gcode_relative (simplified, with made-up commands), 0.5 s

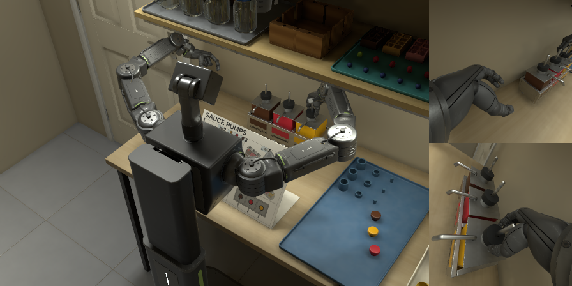R 627 -116 193, 0 0 -100, 58 82 0, 38, tips 15 14 104, 19 67 105, 4 63 105, -9 36 47, -18 35 43. L 580 359 243, -16 -62 -77, -97 26 0, 49, tips 13 -8 104, 20 -70 106, 5 -70 106, -8 -34 55, -18 -33 50. Base. Camera -767 -805 1391, 56 50 -66, 62 -78 -6

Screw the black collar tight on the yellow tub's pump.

T1 G91 G1 X1.6 Y-1.0 Z0.7 A-0.1 B0.0 C1.5 S22.4
T1 M100 (thumb) -1.1 0.2 0.7
T2 G91 G1 X-0.1 Y0.3 Z-0.1 A0.0 B0.0 C0.0 S48.8
